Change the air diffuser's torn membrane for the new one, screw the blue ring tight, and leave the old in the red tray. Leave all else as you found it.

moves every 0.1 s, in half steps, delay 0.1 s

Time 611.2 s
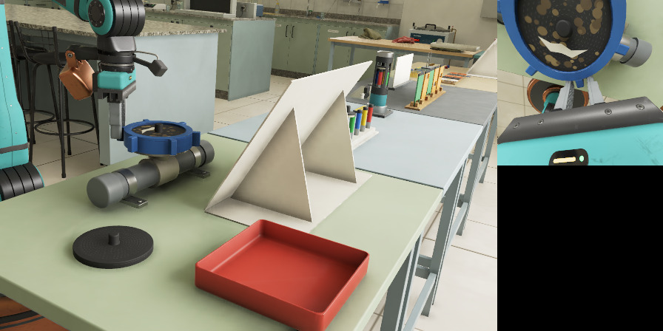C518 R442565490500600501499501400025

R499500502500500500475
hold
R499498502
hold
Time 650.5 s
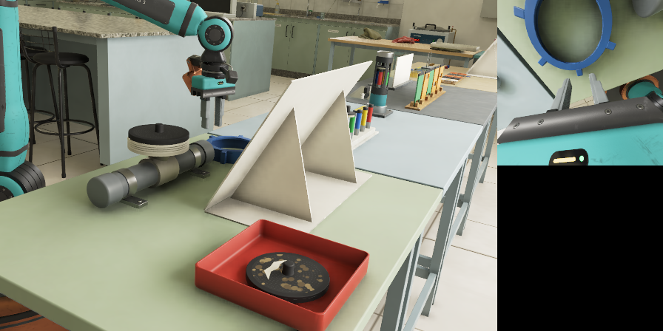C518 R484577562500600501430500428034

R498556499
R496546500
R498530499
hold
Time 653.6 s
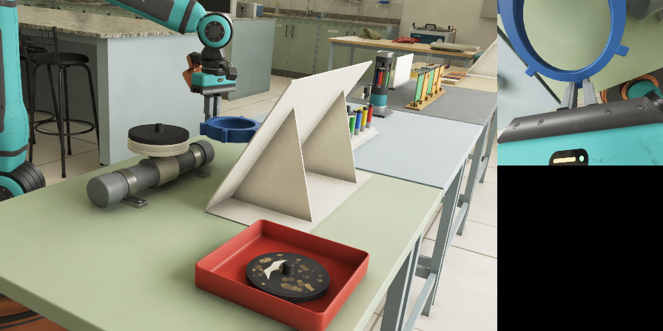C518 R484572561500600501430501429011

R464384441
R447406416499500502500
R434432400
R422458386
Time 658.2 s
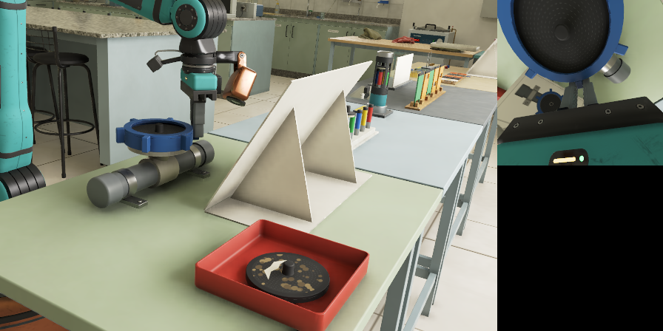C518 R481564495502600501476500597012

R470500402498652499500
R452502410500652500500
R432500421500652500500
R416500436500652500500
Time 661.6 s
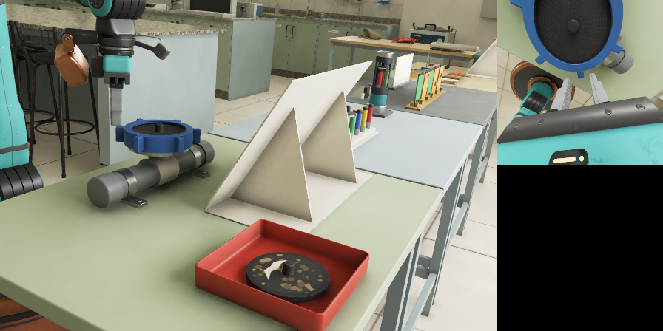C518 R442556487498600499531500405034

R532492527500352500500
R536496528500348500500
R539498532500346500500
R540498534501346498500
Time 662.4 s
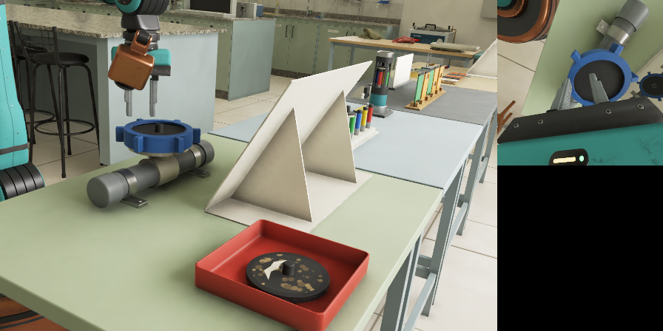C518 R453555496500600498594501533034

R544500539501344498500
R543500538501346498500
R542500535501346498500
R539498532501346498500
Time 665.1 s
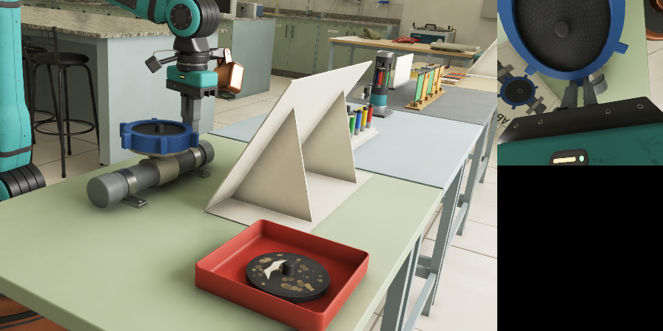C518 R477564503501600501435500576011

R515502393498652499500
R492502390498654499500
R472500392498654499500
R450500403498656499500
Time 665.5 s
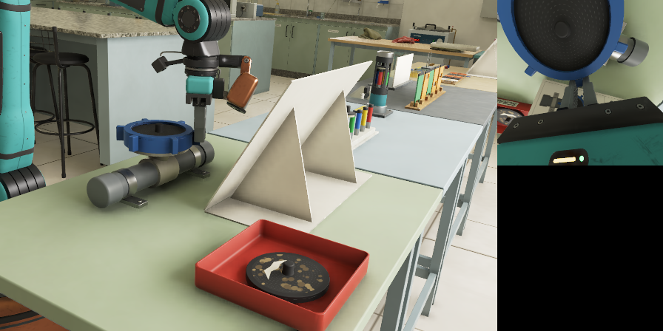C518 R482564490502600500500500600011

R431502416498656499500
R415502433500654500500
R405502453499654502500
R395502475499654502500
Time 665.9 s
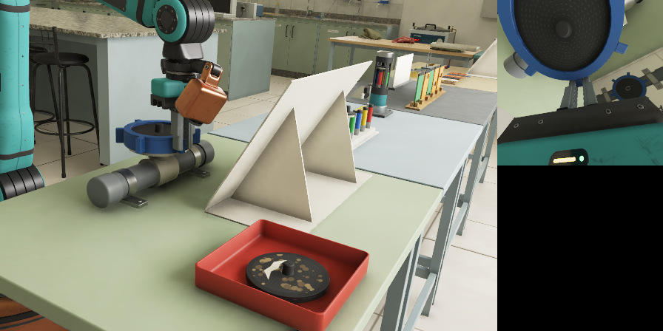C518 R474564473502600498581500558011

R390500497499656502500
R392500519502656501500
R398500539502652501500
R414500555502642501500
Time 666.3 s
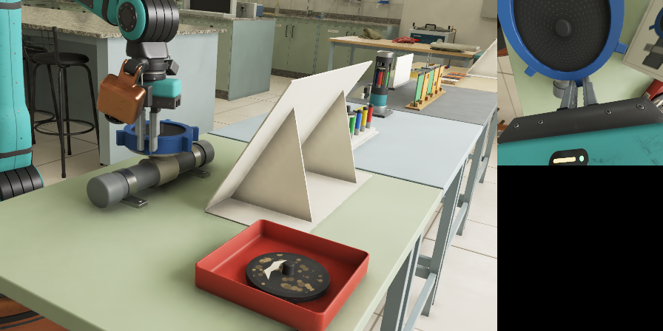C518 R458564470500600497598500478011

R432498562502626501500
R451498559502602501500
R466498553502582501500
R476498546503568499500
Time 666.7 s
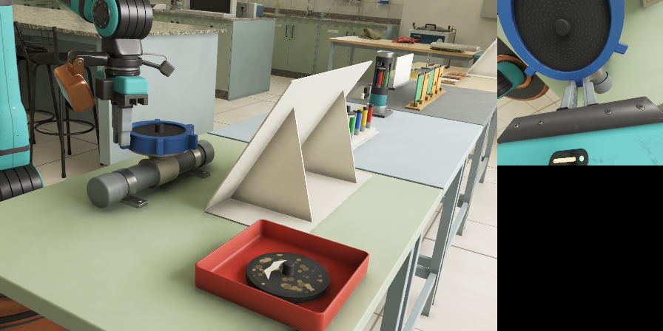C518 R446564476498600498565500424011

R481498544503560499500
R486498542501554498500
R490498539501548498500
R494496530501534498500
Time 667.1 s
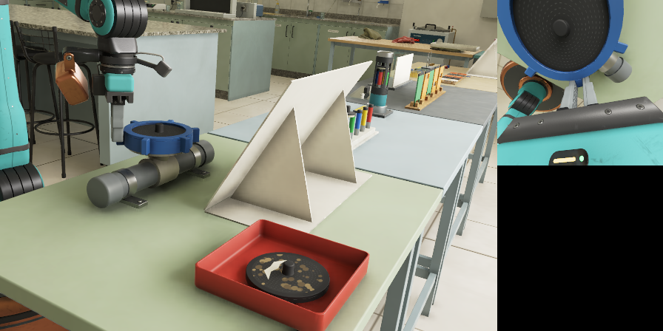C518 R442564483497600499529500404011

hold
hold
R497496518
hold
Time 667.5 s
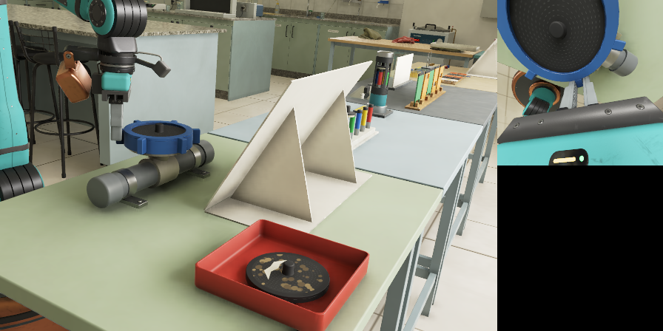C518 R442564485498600499517499401012

hold
R498498510503492499522
R499494502503482499500
R501476498502482501500
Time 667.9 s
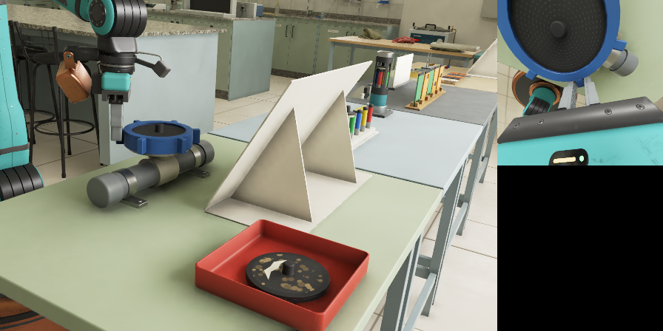C518 R442564486498600499518499402027

R499454491502488501505
R492422499
R481396509500498500518
R466380523
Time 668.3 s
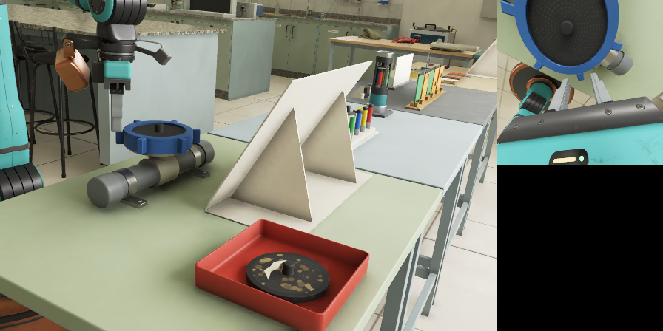C518 R442557485498600500525500403050

R456378531500500500508
R455394529
R462416523
R475448513
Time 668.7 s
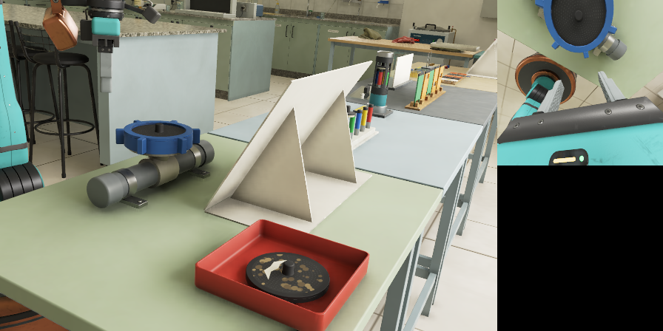C518 R435539489498600499525500403066

hold
hold
hold
hold
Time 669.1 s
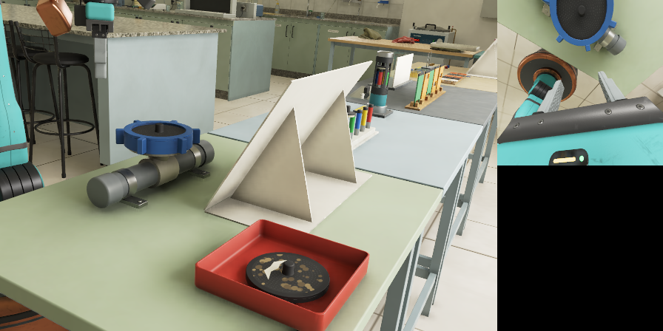C518 R433535490498600500525500403066

hold
hold
hold
hold
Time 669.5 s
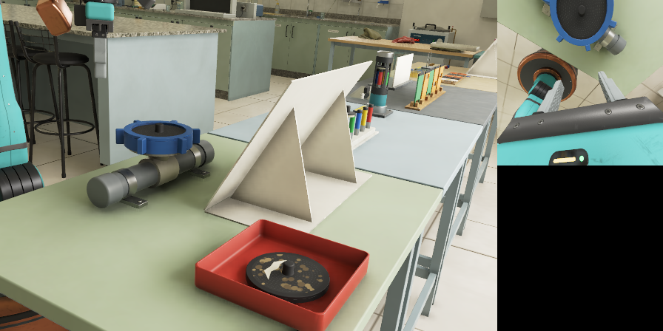C518 R433534490498600500525500403066

hold
hold
hold
hold
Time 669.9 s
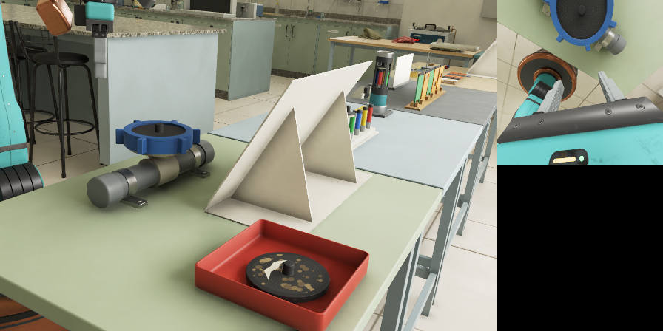C518 R433534490498600500525500403066

done
